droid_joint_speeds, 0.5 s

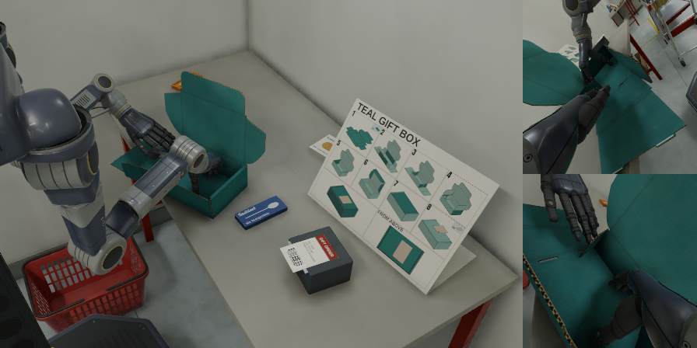R joints -56 15 39 86 7 -63 -27, 465 18 815, 2 1 -100, 76 65 2, 90, tips 15 -7 124, 21 97 126, 4 98 124, -13 100 122, -28 100 105. L joints 47 13 -19 81 52 -95 -102, 424 252 807, 18 -13 -97, -26 95 -18, 30, tips 56 -104 74, 27 -144 96, 4 -153 103, -17 -145 97, -39 -121 88. Torso joints 634. Base. Camera -60 -914 1774, 47 59 -66, 78 -62 0

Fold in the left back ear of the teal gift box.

[0.00, 0.00, 0.00, 0.00, 0.00, 0.01, 0.00, 0.08, 0.000, 0.000, 0.000, 0.000, 0.003, 0.000, 0.000, 0.000, 0.000, 0.000, 0.000, 0.000, 0.000, 0.000, 0.000, -0.10, -0.21, -0.08, 0.33, -0.20, 0.24, 0.05, 0.69, 0.000, 0.000, 0.000, -0.001, 0.002, 0.000, -0.001, 0.000, -0.001, 0.000, 0.000, 0.000, 0.001, 0.006, 0.005, 0.000, 0.000, 0.000, 0.000]
